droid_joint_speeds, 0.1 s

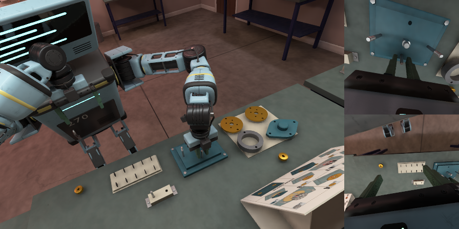R joints 136 7 -62 110 -62 110 -68, 299 7 298, 0 0 -100, 0 100 0, 110. L joints 127 50 -102 93 95 -84 32, 549 308 63, 0 0 -100, 17 99 0, 24. Torso joints 384. Base. Camera 907 61 676, -68 30 -67, 53 83 -16

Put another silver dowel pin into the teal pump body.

[-0.01, 0.01, -0.01, 0.01, -0.01, -0.01, 0.00, 0.00, 0.20, -0.05, -0.03, -0.01, 0.14, -0.12, 0.02, 0.74, 0.004, 0.000, 0.000, 0.00]
